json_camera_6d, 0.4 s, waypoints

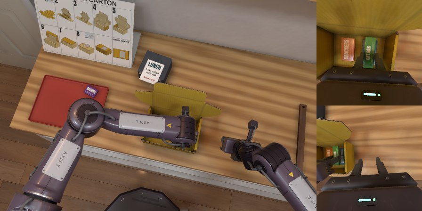R 265 131 1014, -6 -8 99, 98 20 7, 40. L 93 105 1099, 7 2 100, 97 21 -7, 31. Base. Camera 2023, 0 -32 -95
{"right": {"position": [0.265, 0.131, 1.014], "rotation": [0.203, -0.977, -0.072, 0.978, 0.198, 0.071], "gripper": 0.040}, "left": {"position": [0.093, 0.105, 1.099], "rotation": [0.215, -0.977, 0.004, 0.974, 0.214, -0.072], "gripper": 0.031}, "base": [0.000, 0.000, 0.000]}

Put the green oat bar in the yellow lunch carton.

{"right": {"position": [0.265, 0.131, 1.014], "rotation": [0.202, -0.977, -0.072, 0.978, 0.197, 0.071], "gripper": 0.040}, "left": {"position": [0.093, 0.115, 1.127], "rotation": [0.214, -0.977, -0.003, 0.974, 0.214, -0.070], "gripper": 0.045}, "base": [0.000, 0.000, 0.000]}
